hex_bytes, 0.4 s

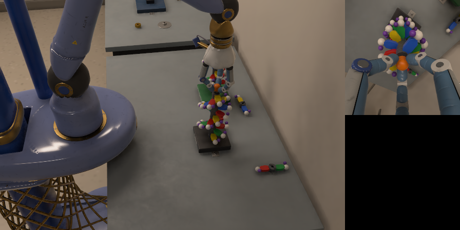R 131 656 811, 2 100 0, 97 -2 23, 14, tips 0 -15 146, 13 8 146, -13 7 145. Base. Camera 1675, 0 69 72, 100 0 0

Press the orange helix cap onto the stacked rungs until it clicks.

8017FF824800800800FFF8008697B07737B378D88C7B5792800800800
